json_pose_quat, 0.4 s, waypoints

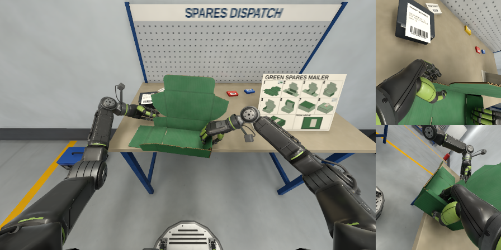R 471 -103 43, 2 19 -98, 7 98 19, 20, tips 17 32 123, 21 68 125, 4 67 124, -12 65 121, -27 68 109. L 626 175 88, -15 -94 -31, -84 -5 54, 40, tips 15 -19 124, 21 -74 126, 4 -74 125, -12 -75 122, -28 -77 109. Base. Head 0 45. Camera 104 0 532, 70 0 -71, 0 -100 0
{"right": {"position": [0.471, -0.103, 0.043], "rotation": [0.005, 0.035, 0.995, 0.094], "gripper": 0.020, "thumb": [0.017, 0.032, 0.123], "index": [0.021, 0.068, 0.125], "middle": [0.004, 0.067, 0.124], "ring": [-0.012, 0.065, 0.121], "little": [-0.027, 0.068, 0.109]}, "left": {"position": [0.626, 0.175, 0.088], "rotation": [0.539, 0.686, -0.431, 0.230], "gripper": 0.040, "thumb": [0.015, -0.019, 0.124], "index": [0.021, -0.074, 0.126], "middle": [0.004, -0.074, 0.125], "ring": [-0.012, -0.075, 0.122], "little": [-0.028, -0.077, 0.109]}, "base": [0.000, 0.000, 0.000], "head": [-0.001, 0.787]}

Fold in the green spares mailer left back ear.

{"right": {"position": [0.470, -0.103, 0.039], "rotation": [0.003, 0.032, 0.995, 0.095], "gripper": 0.005, "thumb": [0.014, 0.062, 0.109], "index": [0.021, 0.046, 0.117], "middle": [0.005, 0.056, 0.119], "ring": [-0.011, 0.062, 0.120], "little": [-0.027, 0.067, 0.109]}, "left": {"position": [0.585, 0.184, 0.089], "rotation": [0.512, 0.692, -0.435, 0.264], "thumb": [0.015, -0.019, 0.125], "index": [0.021, -0.075, 0.126], "ring": [-0.012, -0.076, 0.121]}, "head": [-0.002, 0.787]}
